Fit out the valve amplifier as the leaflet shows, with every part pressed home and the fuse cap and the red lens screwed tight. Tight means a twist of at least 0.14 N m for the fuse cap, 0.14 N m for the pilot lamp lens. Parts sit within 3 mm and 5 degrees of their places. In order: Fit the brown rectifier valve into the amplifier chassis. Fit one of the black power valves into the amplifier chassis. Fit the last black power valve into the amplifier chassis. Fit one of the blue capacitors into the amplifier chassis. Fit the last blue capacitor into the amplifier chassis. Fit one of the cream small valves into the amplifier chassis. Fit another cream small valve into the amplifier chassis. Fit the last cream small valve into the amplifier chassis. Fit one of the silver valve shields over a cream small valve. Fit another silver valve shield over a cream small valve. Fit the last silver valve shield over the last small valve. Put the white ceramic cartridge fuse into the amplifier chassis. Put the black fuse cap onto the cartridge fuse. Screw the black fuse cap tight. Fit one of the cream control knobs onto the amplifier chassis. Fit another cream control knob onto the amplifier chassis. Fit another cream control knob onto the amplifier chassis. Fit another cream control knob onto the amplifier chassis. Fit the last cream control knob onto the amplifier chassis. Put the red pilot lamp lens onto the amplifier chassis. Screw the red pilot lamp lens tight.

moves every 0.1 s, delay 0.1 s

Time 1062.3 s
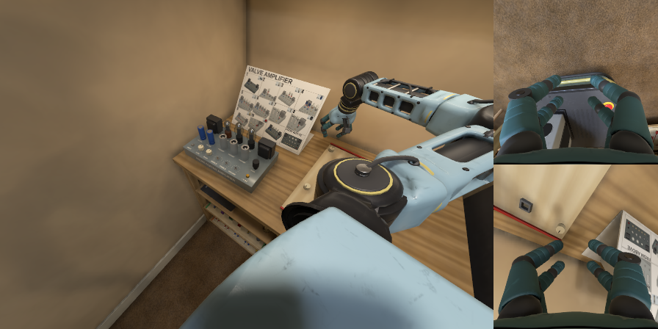C550 R595613390510596527403504522034t518475631i519525631m481525631r481474631e603546301 L448746174507600493440510579040t519528631i519472631m481472631r481527631e439616171 E453550

R528527515506515502500
R518529510504510501500
R508530505
R503531502
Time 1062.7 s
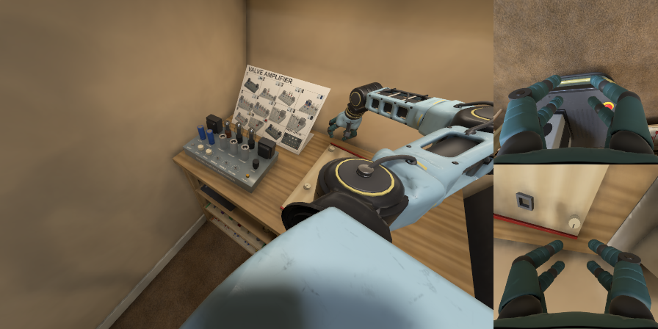C550 R605622395513594531408500539034t518475631i519525631m481525631r481474631e602549305 L448746174507600493440510579040t519528631i519472631m481472631r481527631e439616170 E453550

R500527501501501500500
R499520500
R499511500
hold
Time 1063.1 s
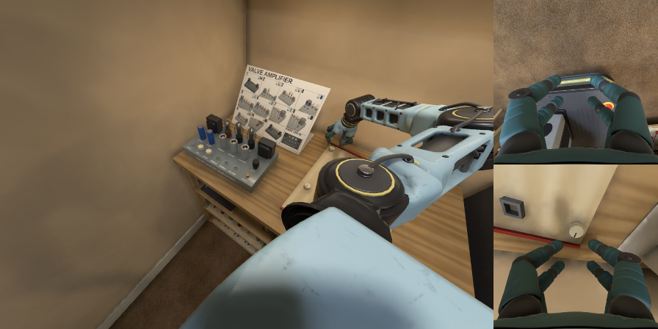C550 R606631395513594531408500540034t518475631i519525631m481525631r481474631e601550307 L448746174507600493440510579040t519528631i519472631m481472631r481527631e439616170 E453550

hold
hold
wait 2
R498499499
hold
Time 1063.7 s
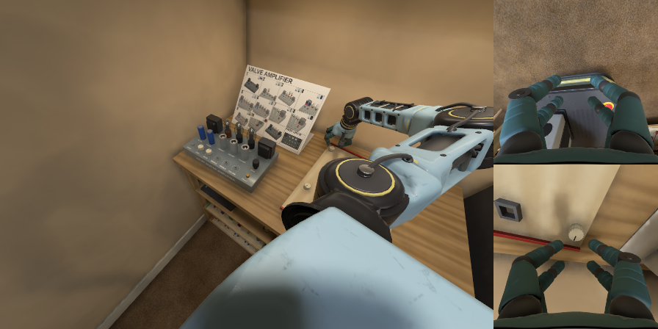C550 R606631395513594531408500540034t518475631i519525631m481525631r481474631e601550307 L448746174507600493440510579040t519528631i519472631m481472631r481527631e439616170 E453550

hold
hold
R499506500
R499511500500501499500
R499514500
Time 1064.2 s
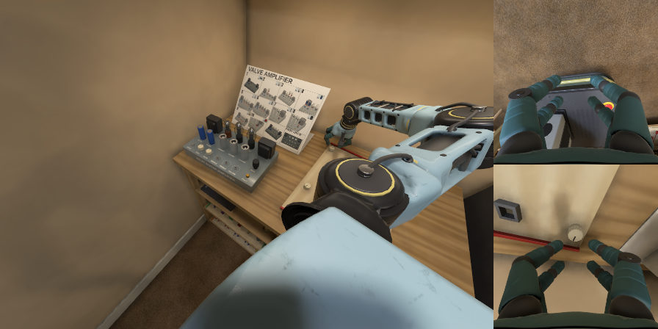C550 R605632395513594531408500540034t518475631i519525631m481525631r481474631e600550308 L448746174507600493440510579040t519528631i519472631m481472631r481527631e439616170 E453550

R499513500
hold
hold
hold
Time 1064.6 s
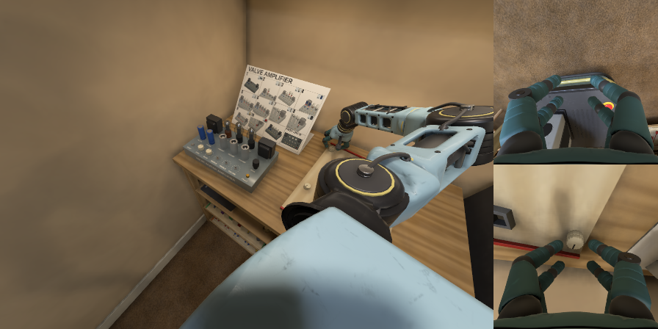C550 R605636396514594531409500541034t518475631i519525631m481525631r481474631e600551310 L448746174507600493440510579040t519528631i519472631m481472631r481527631e439616170 E453550

R499500499
hold
hold
R499499498t500511500i500489500m500489500r500512500
R499500498t500505499i500492498m500492498r500508498
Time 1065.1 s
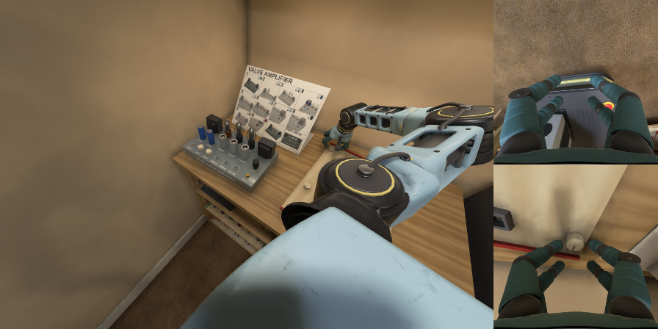C550 R605637396514594531409501541034t518475631i519525631m481525631r481474631e600551310 L448746174507600493440510579040t519528631i519472631m481472631r481527631e439616170 E453550

Rt500503500i500496500m500496500r500504500
Rt500499500m500496500r500505500
Rt500499501r500503501
hold
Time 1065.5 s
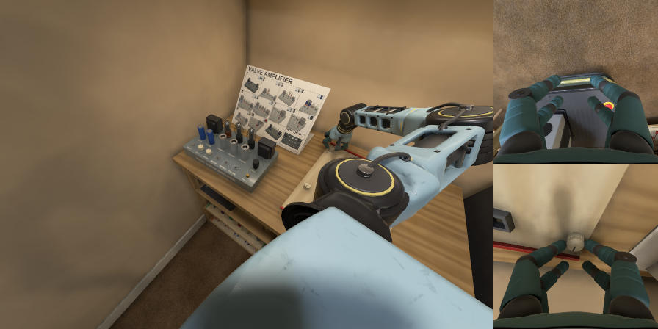C550 R605637395514594531409501541024t518480631i519520631m481518631r481482631e600551310 L448746174507600493440510579040t519528631i519472631m481472631r481527631e439616170 E453550

R499499499t500504499i500493498m500495498r500505498
Rt500513496i500480493m500483493r500517493
Rt500506500i500495500m500499501r500501500
Rt500507498i500491497m500494498r500507498
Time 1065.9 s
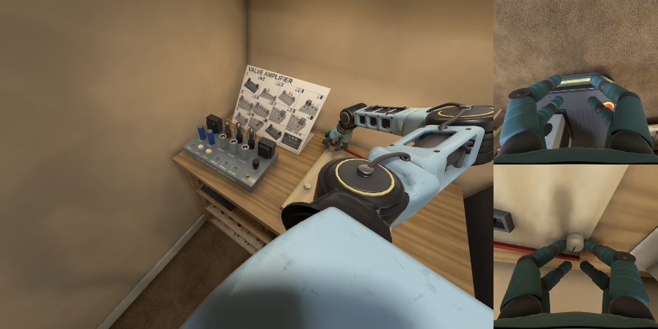C550 R605637395514594531409500541020t518481631i519517631m481508628r481492628e600551310 L448746174507600493440510579040t519528631i519472631m481472631r481527631e439616170 E453550

Rt500514494i500479491m500488494r500513494
Rt500520490i500468483m500477486r500524486
R499493499t500519491i500469483r500520487
R498482498t500519491i500467482m500479487r500521487
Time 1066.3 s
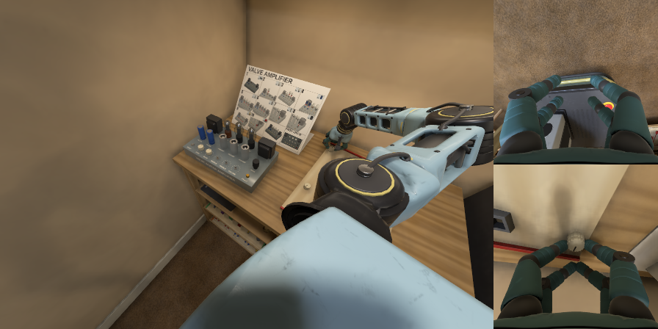C550 R605637395514594531409500541018t518484630i519518631m481506627r481495627e600551309 L448746174507600493440510579040t519528631i519472631m481472631r481527631e439616170 E453550

R492469494t500519492
R483459488e509490479
R469454481500499500500e510489474
R456453474500498501500
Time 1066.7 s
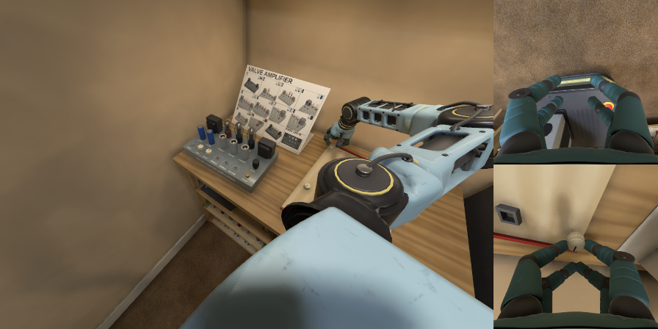C550 R602627393515594531409501541018t518484630i519518631m481506627r481496627e602548303 L448746174507600493440510579040t519528631i519472631m481472631r481527631e439616170 E453550

R445456469500497501500
R437462466
R431468466500497500500e502492489
R428473467e500496498
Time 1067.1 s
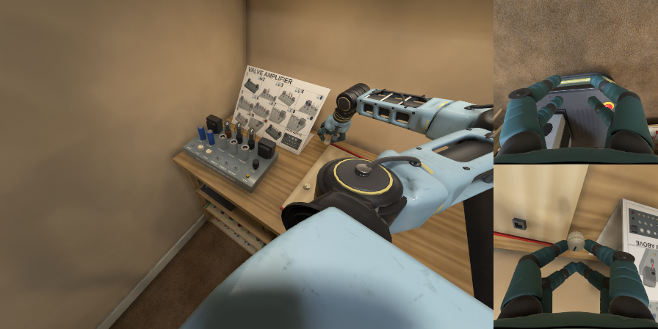C550 R584614383513594532408500539018t518484630i519518631m481506627r481496627e604544296 L448747174507600493440510579040t519528631i519472631m481472631r481527631e439616171 E453550

R425477470499497500500e497500510
R423481473499497501500
R421484476499497501500
R420487479499497501500
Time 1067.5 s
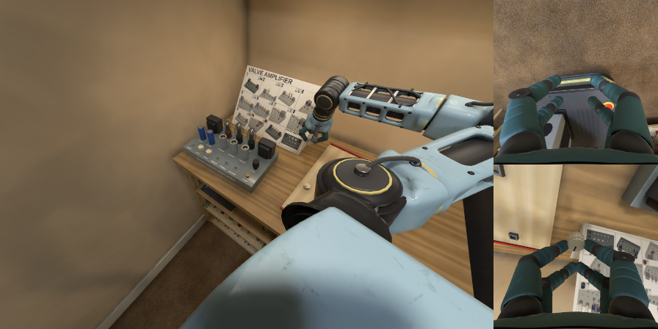C550 R560606374513594533407500536018t518484630i519518631m481506627r481496627e603544301 L448747174507600493440510579040t519528631i519472631m481472631r481527631e440616171 E453550

R419490482499497501500
R418492485499497501500
R417495489500497501500
R416497492500497500500
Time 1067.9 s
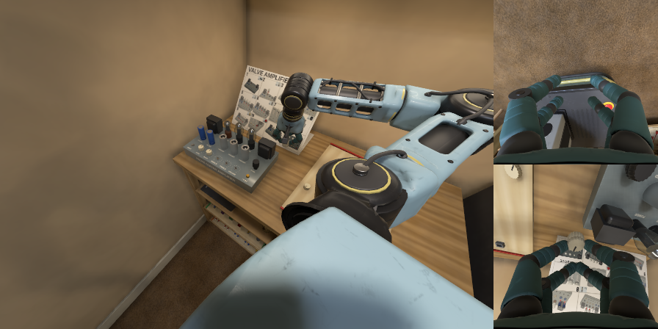C550 R533603368512594532406500533018t518484630i519518631m481506627r481496627e594547319 L448747174507600493440510579040t519528631i519472631m481472631r481527631e440616171 E453550

R416500496500497501500
R416503500500497501500
R418506503500497501500
R421510505500497501500e429521535
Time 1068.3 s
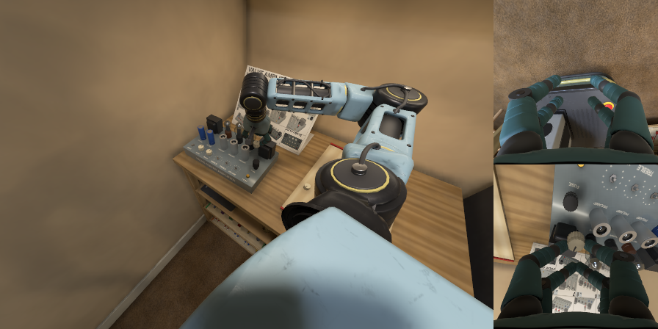C550 R506603368511594532405500530018t518484630i519518631m481506627r481496627e572556338 L448747174507599493440510579040t519528631i519472631m481472631r481527631e440616171 E453550

R428513507501497501500e434516525
R436516508501497501500e440512517
R448519508
R460522508501498501500
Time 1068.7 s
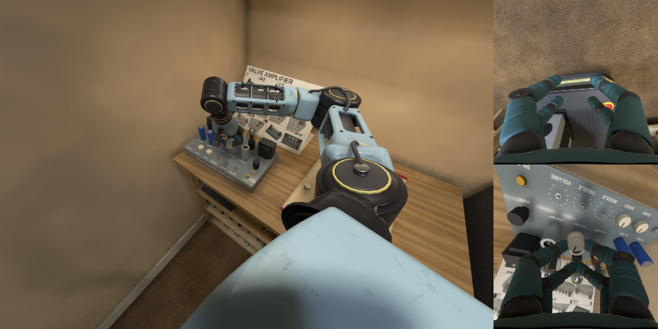C550 R483607370510594532404501527018t518484630i519518631m481506627r481496627e551561345 L449747174507599493440510579040t519528631i519472631m481472631r481527631e440616171 E453550

R472525506
R484527504
R492526502
R498523501501499500500
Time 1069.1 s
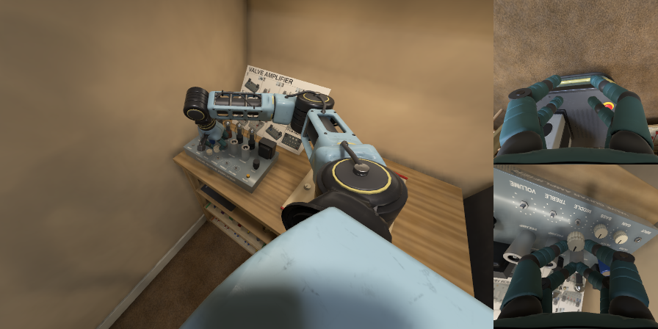C550 R473616372509594532404500526018t518484630i519518631m481506627r481496627e544564346 L449747174507599493440510579040t519528631i519472631m481472631r481527631e440616170 E453550

R500516500
R501509500i500466481
hold
hold
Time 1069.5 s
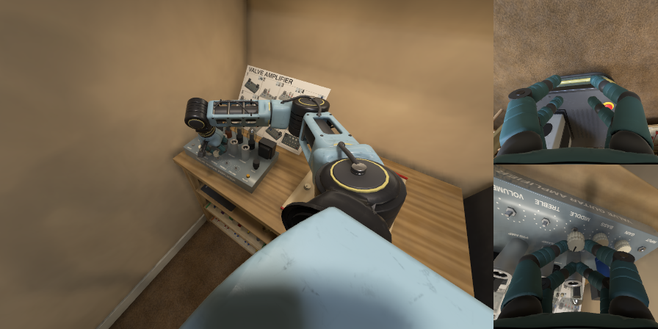C550 R472621372509594533403500526018t518484630i519518631m481506627r481496627e543566345 L449747174507599493440510579040t519528631i519472631m481472631r481527631e440616170 E453550

Rt500518493
hold
hold
hold
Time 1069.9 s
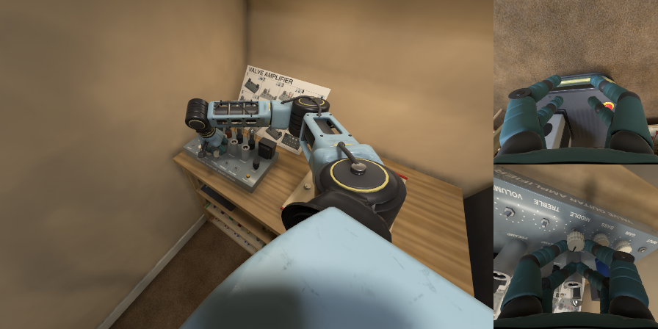C550 R472621372509594533403500526018t518483630i519517631m481506627r481496627e544566345 L449747174507599493440510579040t519528631i519472631m481472631r481527631e440616171 E453550

R502499499
hold
hold
hold
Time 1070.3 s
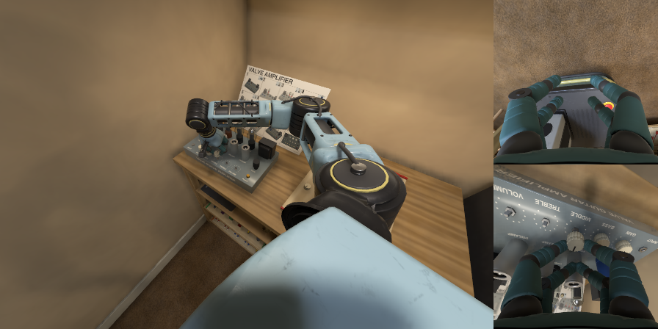C550 R473621372509594533403500526018t518483630i519517631m481506627r481496627e544566345 L449747174507599493440510579040t519528631i519472631m481472631r481527631e440616171 E453550

hold
R501501500500500501500t501521491i500465479m500477486r500522486
R501502500500499502500m500477485r500523485
R502504500499499503500
R502506500t500521491
R501507500
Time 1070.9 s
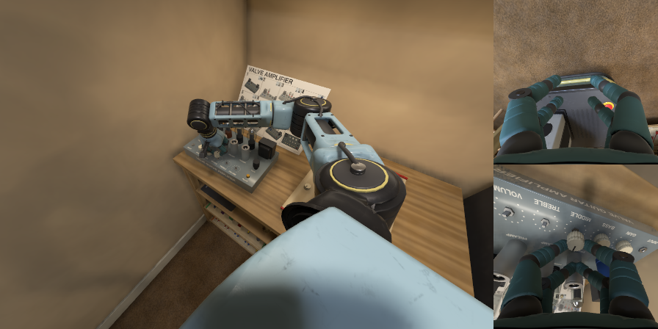C550 R473622372507594533403498525018t519483630i519517631m481506627r481496627e545566345 L449747174507599493440510579040t519528631i519472631m481472631r481527631e440616171 E453550

R501507500
R500507499
R500507499
R501507499
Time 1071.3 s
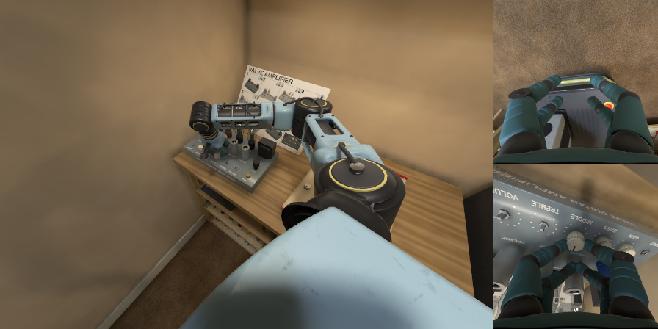C550 R473625373506594532403498525018t519483630i519517631m481506627r481496627e545567345 L449747174507599493440510579040t519528631i519472631m481472631r481527631e440616170 E453550

R501507499
R501507499
R501509499
R501510499
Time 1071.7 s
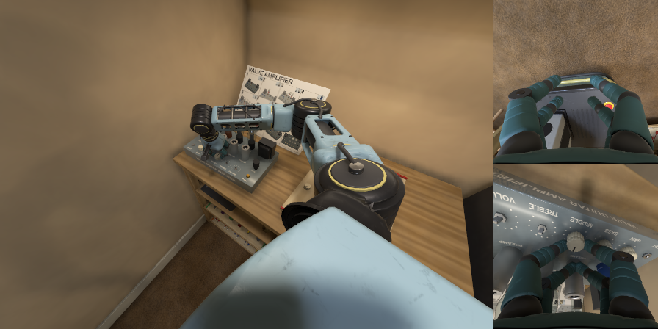C550 R473626373506594532403497525018t519483630i519517631m481506627r481496627e545568345 L449747174507600493440510579040t519528631i519472631m481472631r481527631e440616171 E453550

hold
R501509499t500523489i500466480m500476484r500524484
R501508499
hold
Rt500524488i500464478m500474482r500525482
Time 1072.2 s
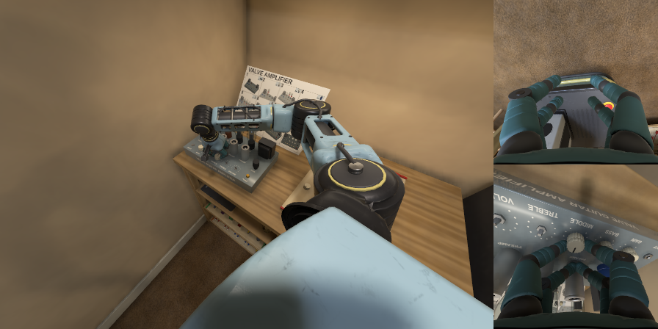C550 R473627373506595532403497525017t518484630i519517630m481505627r481496627e545568346 L448747174507600493440510579040t519528631i519472631m481472631r481527631e440616171 E453550

Rr500526482
R500506499t500512496i500481492m500487493r500513493
R500504499t500499500i500501500m500501500r500499500
R500502499501500499500t500497500i500502500m500503500r500498500
R500499500t500496500i500504500m500504500r500496500
R500496500t501493500i500506500m500511501r500487501
R501495499t501492501i500506500m500513502r500486502
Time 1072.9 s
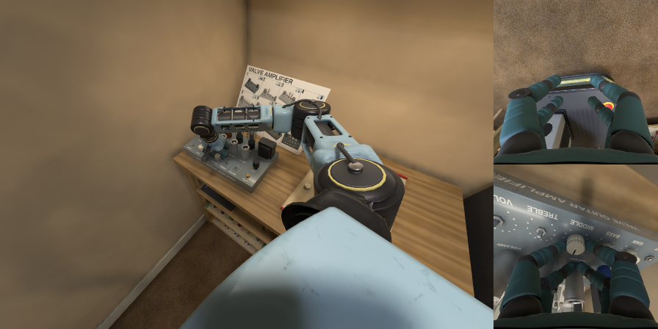C550 R473627373506594532403498525025t518480630i519521631m481509628r481492628e545568345 L449746174507599493440510579040t519528631i519472631m481472631r481527631e440616170 E453550

Rt501494501i500503500m500512503r500486503
Rt500500501m500509502
Rr500495501
Rr500497501
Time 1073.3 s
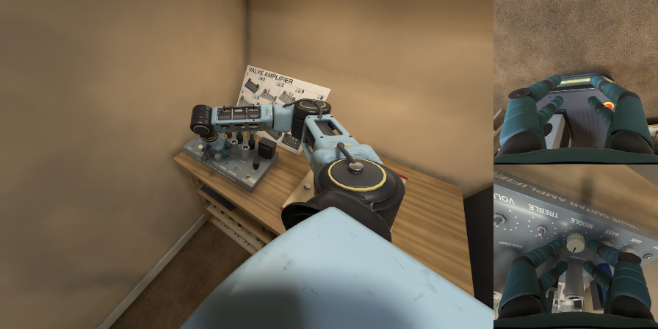C550 R473626373506594533403498525034t519474631i519525631m481522630r481478631e545568345 L449747174507599493440510579040t519528631i519472631m481472631r481527631e440616171 E453550

R501497499t500499500i500501500m500503500r500497500
R501487499t500499500
R501474499r500498500
R500461499
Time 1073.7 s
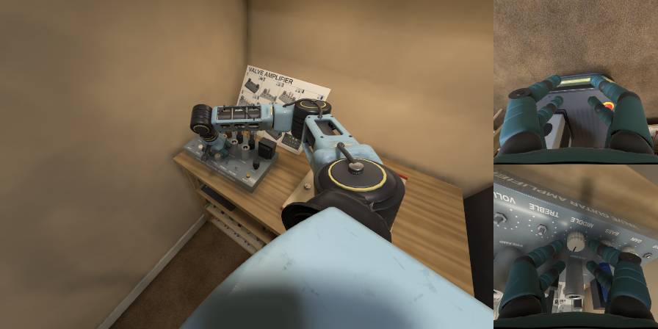C550 R473624372507594533403498525035t518475631i519525631m481525631r481475631e546567345 L449747174507599493440510579040t519528631i519472631m481472631r481527631e440616170 E453550

R500453499e499483503
R500454499
R500460499
R500474499
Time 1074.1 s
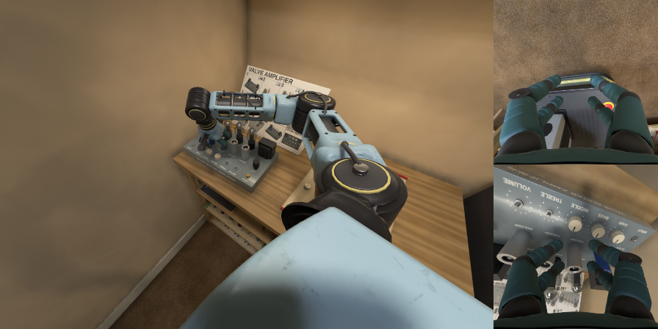C550 R473610373506594533403498525035t518475631i519526631m481525630r481475631e546562346 L449747174507599493440510579040t519528631i519472631m481472631r481527631e440616170 E453550

hold
R501495500
hold
hold
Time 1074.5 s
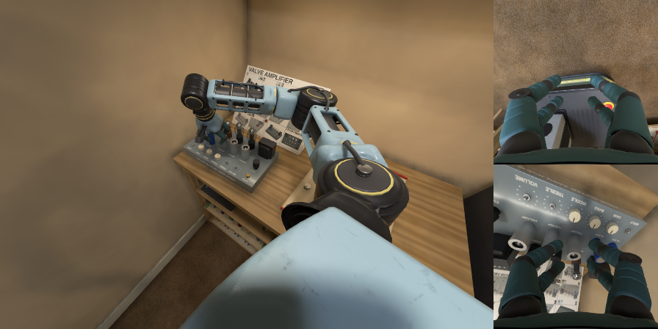C550 R473605373506594533403498525035t518475631i519526631m481525630r481475631e545561346 L449747174507599493440510579040t519528631i519472631m481472631r481527631e440616170 E453550

hold
B501502497
B503506488
B505513476
B508519464
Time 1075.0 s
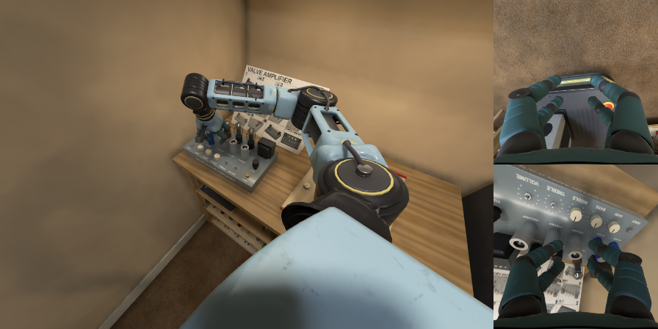C550 R473605373506594533403498525035t518475631i519526631m481525630r481475631e545561345 L448746173507600493440510579040t519528631i519472631m481472631r481527631e438616171 E453550

B511525453
B514530443
B516535435
B517538428
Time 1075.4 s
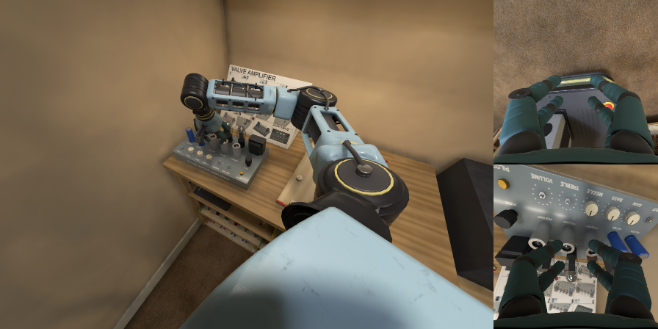C550 R473605373506594533403498525035t518475631i519526631m481525630r481475631e546561344 L448746174507600493440510579040t519528631i519472631m481472631r481527631e436616171 E453550

B519540423
B520542420
R500500499 B520542420
B519541421
